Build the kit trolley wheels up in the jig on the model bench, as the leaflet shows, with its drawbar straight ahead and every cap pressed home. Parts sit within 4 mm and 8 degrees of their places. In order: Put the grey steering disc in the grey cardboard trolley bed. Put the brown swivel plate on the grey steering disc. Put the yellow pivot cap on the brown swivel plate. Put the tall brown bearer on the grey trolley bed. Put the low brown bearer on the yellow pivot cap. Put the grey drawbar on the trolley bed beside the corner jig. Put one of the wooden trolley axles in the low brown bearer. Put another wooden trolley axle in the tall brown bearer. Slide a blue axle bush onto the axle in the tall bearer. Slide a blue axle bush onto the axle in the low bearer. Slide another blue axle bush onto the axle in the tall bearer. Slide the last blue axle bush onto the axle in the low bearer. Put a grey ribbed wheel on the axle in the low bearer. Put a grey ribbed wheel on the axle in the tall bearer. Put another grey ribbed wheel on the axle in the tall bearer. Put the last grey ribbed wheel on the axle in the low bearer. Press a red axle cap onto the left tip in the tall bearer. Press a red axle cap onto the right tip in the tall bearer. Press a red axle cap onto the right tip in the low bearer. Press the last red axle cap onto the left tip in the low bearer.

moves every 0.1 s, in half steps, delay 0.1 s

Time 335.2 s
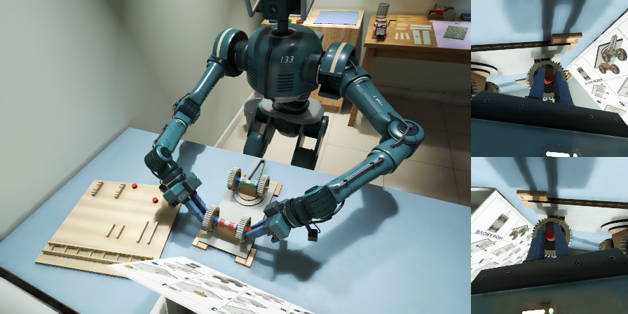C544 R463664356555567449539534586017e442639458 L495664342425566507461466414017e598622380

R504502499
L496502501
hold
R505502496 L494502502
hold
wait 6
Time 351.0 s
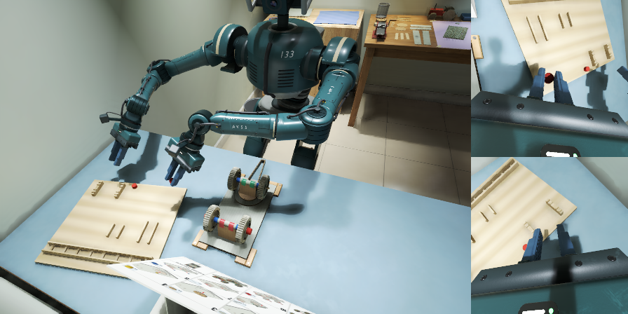C544 R379657414449570451430500572027e409625516 L440648382445580475429471564017e544608386

L561470495527476500500
L559476494527476500500
L559490494527478500500
L559498494527478500500
L559500494527476500500
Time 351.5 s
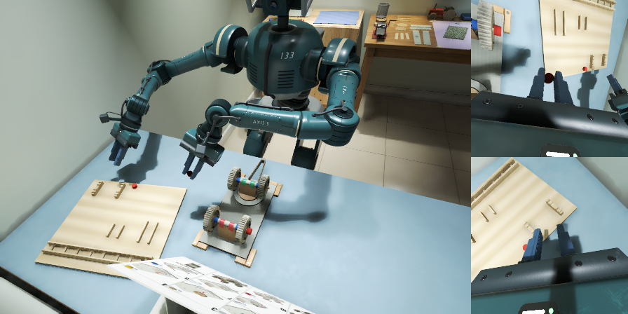C544 R379657414449570451430500572027e409626516 L456643380449585485418458539017e557608380

L560500496527476500500
L560500496527476500500
L557500494527476500500
L557498494527478500500
L559498494525478500500
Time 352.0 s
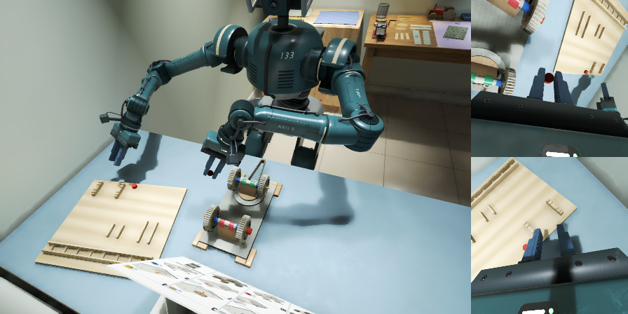C544 R379657414449570451430500572027e409626516 L471643379451587495413452509017e571611378

L560498496525476500500
L558498496527476500500e558502498
L558498496527476500500
L558496496528476502500
L558498496526478502500
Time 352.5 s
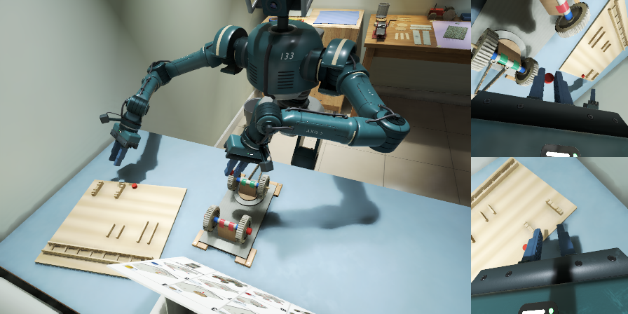C544 R379657414449570451430500572027e409626516 L487642378450587505415452477017e587613378

L558498496525478500500
L555498495527478500500
R502502499 L555498495527476500500
R508506491 L557498494527476500500
R518512484 L555500495527476500500
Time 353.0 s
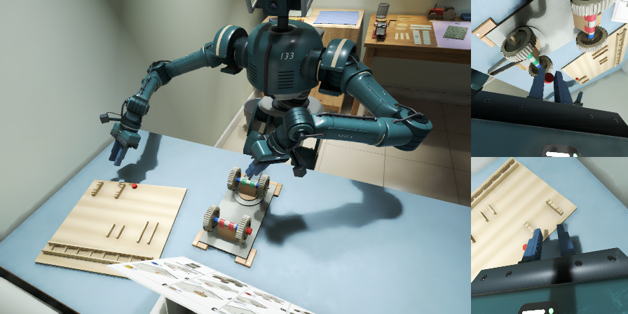C544 R379657413449570451430500572027e409626516 L502641377447584515423461449017e602614381

R527518474 L547508495527478500500
R535522466 L539518498525478500500
R538524461 L535524499525476500500
R536524463 L534526500526476502500
R533528466499498498500 L534526500528478502500e540500521
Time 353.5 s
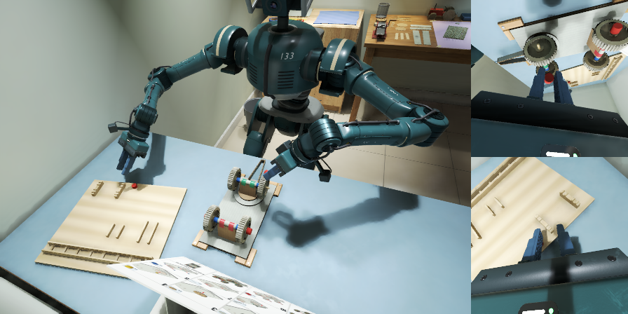C544 R388663405449571451430500572027e410630507 L512646376443579523437475426017e614617386

R529532472 L531528498527478500500
R519532481500500500500 L531526498525476500500
R511526490 L531528498525476500500
R505514496 L529530499525478500500
L519536500521482501500
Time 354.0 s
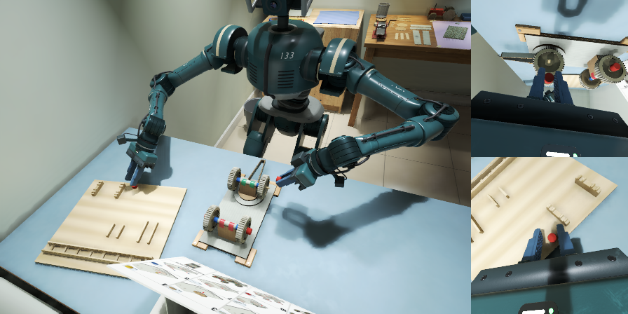C544 R393670400449571451430500572027e412634503 L521653376437572528455495411017e624617391

L500546506513488500500
L482550510
L476542512
L480530509500500500500
L489514506
